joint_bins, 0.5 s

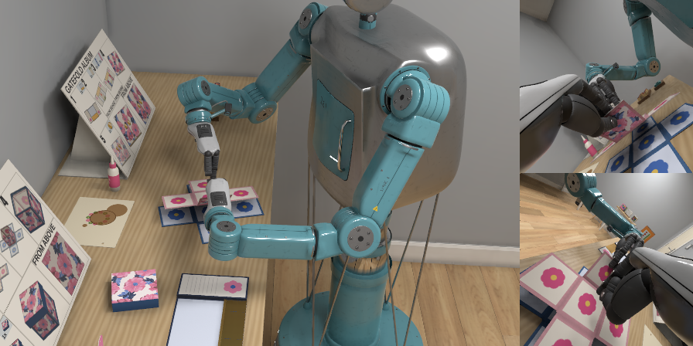R joints 31 20 -23 110 66 -86 -40, 424 -67 98, 2 20 -98, 13 97 20, 0, tips 21 44 80, 17 48 125, 6 44 75. L joints 33 12 -19 75 106 -85 -84, 441 21 100, -12 -76 -63, 10 62 -77, 0, tips 15 -41 123, 21 -52 125, 4 -52 125. Torso joints 299. Base. Camera 857 1322 1040, -32 -78 -54, -93 36 3

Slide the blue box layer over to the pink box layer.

121 129 128 125 126 136 119 0 128 128 128 128 128 128 128 128 128 127 127 123 120 130 131 118 0 128 128 128 128 128 128 128 128 128 128 128 128 128
